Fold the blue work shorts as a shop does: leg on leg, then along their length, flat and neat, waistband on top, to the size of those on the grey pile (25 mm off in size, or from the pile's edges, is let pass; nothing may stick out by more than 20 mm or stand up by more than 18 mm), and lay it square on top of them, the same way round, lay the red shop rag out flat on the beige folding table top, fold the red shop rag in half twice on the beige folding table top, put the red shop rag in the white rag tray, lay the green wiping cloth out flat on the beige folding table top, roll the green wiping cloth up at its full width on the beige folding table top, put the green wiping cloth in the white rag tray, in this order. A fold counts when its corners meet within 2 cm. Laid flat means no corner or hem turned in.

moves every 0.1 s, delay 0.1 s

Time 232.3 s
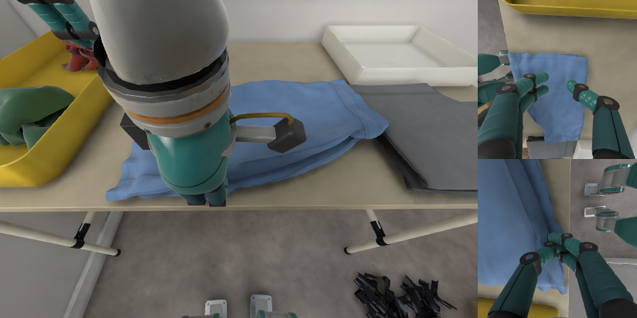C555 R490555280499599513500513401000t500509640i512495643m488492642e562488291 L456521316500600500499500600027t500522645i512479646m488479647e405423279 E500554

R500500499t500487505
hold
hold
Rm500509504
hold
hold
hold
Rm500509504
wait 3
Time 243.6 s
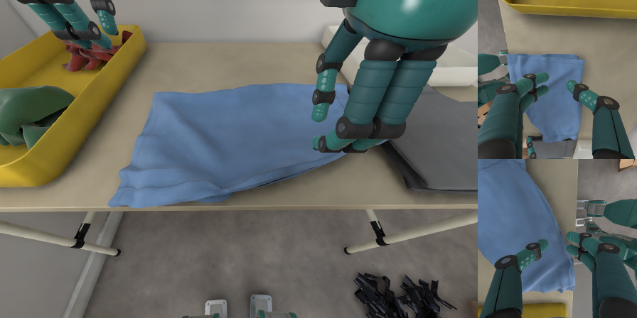C555 R524535289500600500500500400027t500477645i512522646m488521646e598472285 L456520316500600500499500600027t500522645i512479646m488479647e405423279 E500554

hold
hold
R500500500500503500500t500495500i500505500m500505500 L501500501t500504500i500495500m500496500
R500499500500507500500t500492500i500508500m500509500 L501500503t500508500i500491500m500491500
R500499500500511500500 L502501504t500508500m500492500
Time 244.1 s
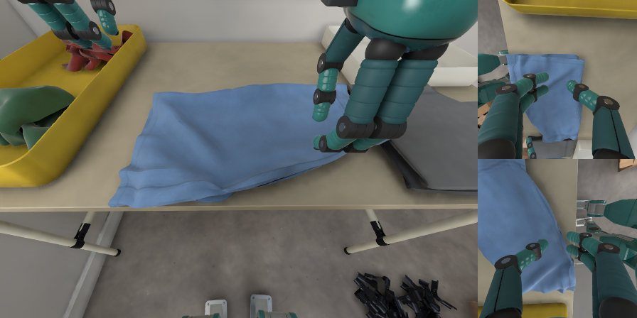C555 R524535289500600500498500400028t500477645i512522646m488522646e598473285 L456520316500600500499500600028t500523645i512478646m488478647e405423279 E500554

R500500499500514500500 L504501505
R499501500500517500500 L504501505
R499500500500518500500 L504501505
R499500500500518500500 L505501505
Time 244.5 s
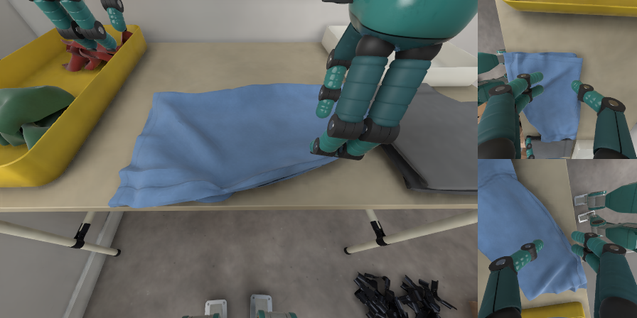C555 R524535289500600500477500403043t500469645i512529646m488530646e598473285 L457521318500600500499500600043t500531646i512470646m488471647e406423280 E500554

R499500500500518500500e500499500 L506501506
R499500500500518500500 L506502506
R498500500500518500500 L506502506
R498501499500517500500 L506503506
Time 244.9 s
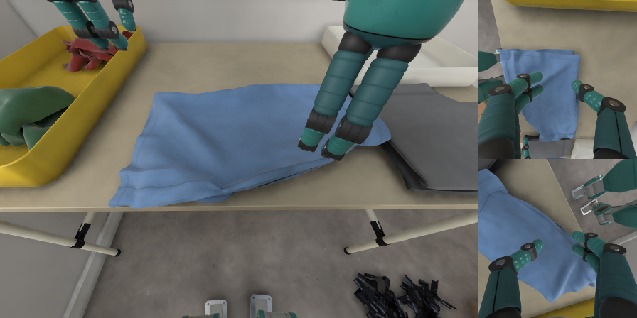C555 R523535289500600500451500413043t500469645i512530646m488530646e597474285 L460521321500600500499500600044t500531646i512470646m488470647e409425282 E500554

R498501500500517500500 L506503506
R498501500500518500500 L507503506
R498500500500518500500 L507503506
R498500500500518500500 L507503506
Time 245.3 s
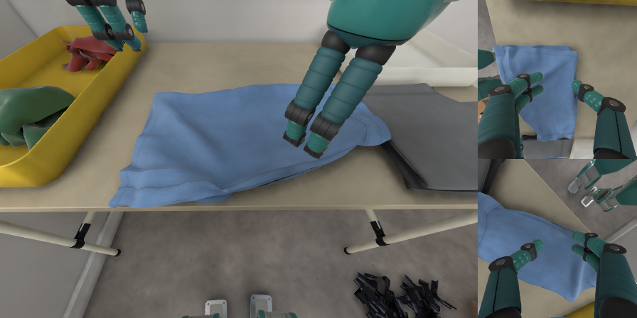C555 R522535289500600500429500429043t500469645i512530646m488530646e597475285 L463523324500600500499500600044t500531646i512470646m488470647e412426284 E500554

R497500500500518500500 L507503505
R497500500500518500500 L508503505
R497501500500518500500 L509504505
R497501500500517500500 L508505505
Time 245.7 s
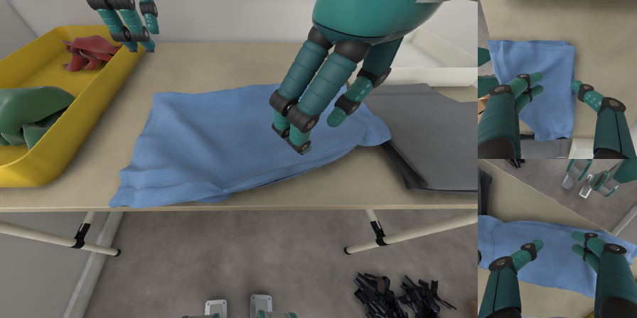C555 R521535289500600500413500452043t500469645i512530646m488530646e595477285 L466524326500600500499500600044t500531646i512470646m488470647e415428286 E500554

R496500500500517500500 L508505505
R496500500500518500500 L508505505
R497501499500518500500 L508505505
R497501499500518500500 L509505505
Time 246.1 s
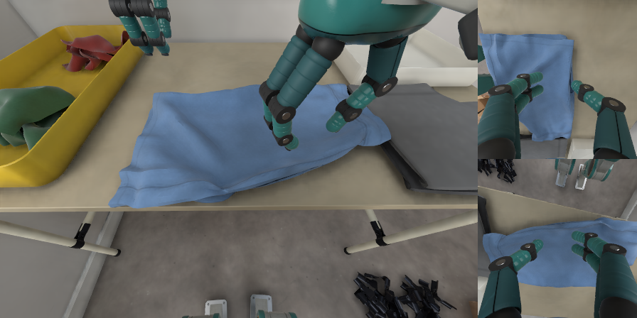C555 R519535289500600500403500477043t500469645i512530646m488530646e594479285 L470526328500600500499500600044t500531646i512470646m488470647e419430288 E500554

R497501499500518500500 L510505506
R496501500500518500500 L510505506
R496500500500518500500 L510505505500501500500
R496500500500517500500 L510506505
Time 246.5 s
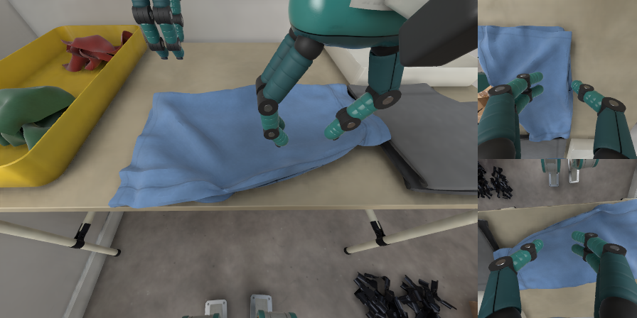C555 R518536288500600500400500505043t500469645i512530646m488530646e592481286 L474529331500600500499500600044t500531646i512470646m488470647e423433290 E500554

R496501499500517500500 L510506505
R496502499500518500500 L510506505
R496501500500518500500 L510505506
R495501500500518500500 L511506505
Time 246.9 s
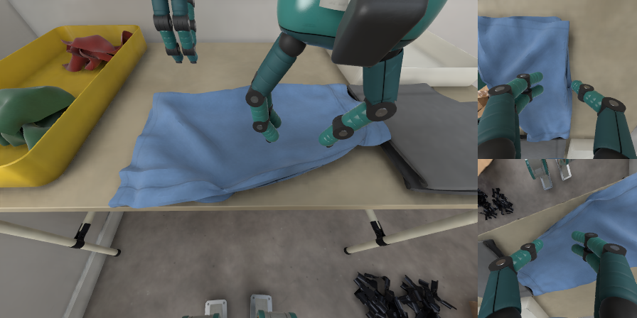C555 R516536288500600500405500532043t500469645i512530646m488530646e590483286 L478531333499600500500500600044t500531646i512470646m488470647e428436292 E500554

R495502500500518500500 L510506505
R496502499500518500500 L510506505
R496502499500517500500 L511506505
R496502500500517500500 L511507505
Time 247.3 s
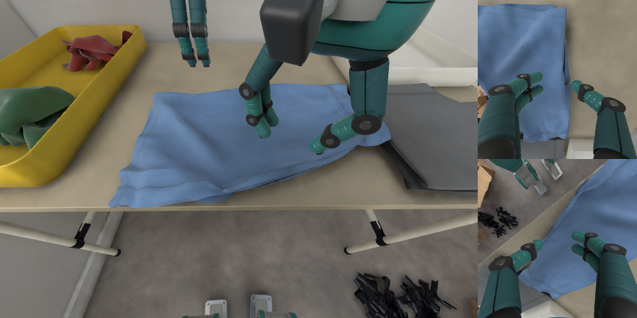C555 R514537288500600500418500557043t500469645i512530646m488530646e588485286 L483534335500600500500500600044t500531646i512470646m488470647e432440293 E500554

R495502500500518500500 L511507505
R495501500500518500500 L510507505
R496501500500518500500e496502502 L511507504
R496502499500518500500 L512507505
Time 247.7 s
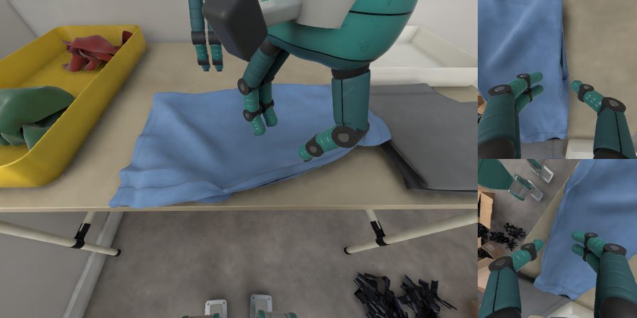C555 R512538288500600500436500577043t500469645i512530646m488530646e586487286 L488537337499600500500500600044t500531646i512470646m488470647e437444295 E500554

R495504499500517500500 L512508505
R494506499500517500500 L512509505
R494509498500518500500 L513511505
R493512498500518500500 L514513505
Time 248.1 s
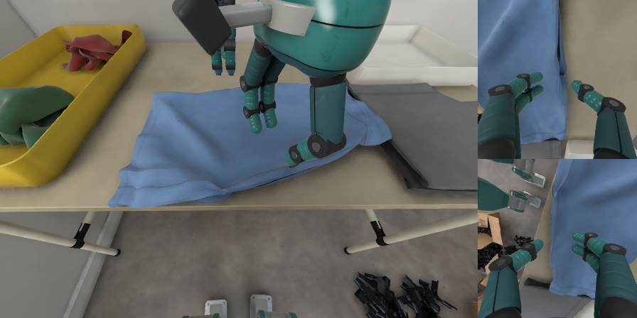C554 R512538284500600500459501591043t500469645i512530646m488530646e586488283 L495539336499600500499500600044t500531646i512470646m488470647e445447291 E500554

R493513498500518500500 L514513505
R493514498501517500500 L513514504
R493513499501515500500 L512512504
R494510499500512500500 L509510503
